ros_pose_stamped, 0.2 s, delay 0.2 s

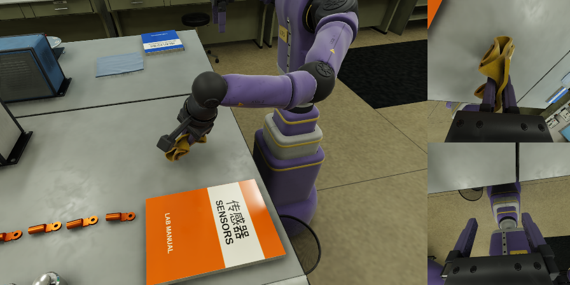R 326 23 261, 0 0 -100, 0 -100 0, 68. L 467 306 101, 26 -36 -90, 52 -73 44, 10. Camera 487 756 495, -13 -72 -68, -98 20 -3
right_pose: {position: {x: 0.3265, y: 0.0233, z: 0.2614}, orientation: {x: 1.000, y: 0.000, z: -0.001, w: 0.001}}
right_gripper: {position: 0.0680}
left_pose: {position: {x: 0.4672, y: 0.3064, z: 0.1012}, orientation: {x: 0.927, y: 0.299, z: 0.071, w: 0.215}}
left_gripper: {position: 0.0095}

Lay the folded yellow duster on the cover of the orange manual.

right_pose: {position: {x: 0.3271, y: 0.0233, z: 0.2610}, orientation: {x: 1.000, y: 0.000, z: -0.001, w: 0.001}}
left_pose: {position: {x: 0.4623, y: 0.3755, z: 0.1115}, orientation: {x: 0.850, y: 0.457, z: 0.128, w: 0.227}}
left_gripper: {position: 0.0060}
